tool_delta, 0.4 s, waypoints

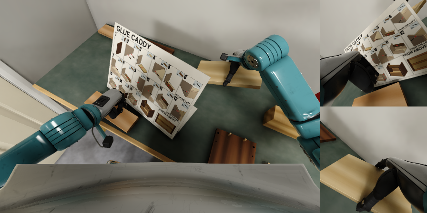R 283 442 396, -7 100 4, 41 -1 91, 96, tips 16 -18 120, 21 114 119, 4 114 120. L -132 451 243, 20 94 28, -30 33 -89, 0, tips 21 -44 80, 18 -48 124, 6 -43 75. Base. Head 0 62. Camera 1383, 0 88 47, 100 0 0

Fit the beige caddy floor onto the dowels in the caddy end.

R459451481501498495467t498532505i498471507m501485503 L500500500t500500500i500500500m500501500 B500500500
